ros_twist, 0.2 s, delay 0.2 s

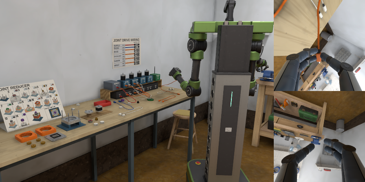R 494 -495 1091, 69 -41 -60, 33 91 -23, 24, tips 0 -21 145, 12 20 147, -12 20 146. L 591 277 979, 67 -40 -63, 70 6 71, 6, tips 0 11 143, 12 -13 145, -12 -13 146. Base. Camera -1920 599 1443, 97 5 -24, 5 -100 0

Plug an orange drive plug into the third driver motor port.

right_twist: {linear: {x: 0.000, y: 0.000, z: 0.000}, angular: {x: 0.00, y: 0.00, z: 0.00}}
right_gripper: {position: 0.025}
right_thumb: {thumb_x: 0.000, thumb_y: 0.000, thumb_z: 0.000}
right_index: {index_x: 0.000, index_y: 0.000, index_z: 0.000}
right_middle: {middle_x: 0.000, middle_y: 0.000, middle_z: 0.000}
left_twist: {linear: {x: -0.023, y: -0.011, z: 0.086}, angular: {x: -0.51, y: -0.32, z: 0.34}}
left_gripper: {position: 0.000}
left_thumb: {thumb_x: 0.000, thumb_y: 0.000, thumb_z: 0.000}
left_index: {index_x: 0.000, index_y: 0.000, index_z: 0.000}
left_middle: {middle_x: 0.000, middle_y: 0.000, middle_z: 0.000}
cmd_vel: {linear: {x: 0.000, y: 0.000}, angular: {z: 0.00}}
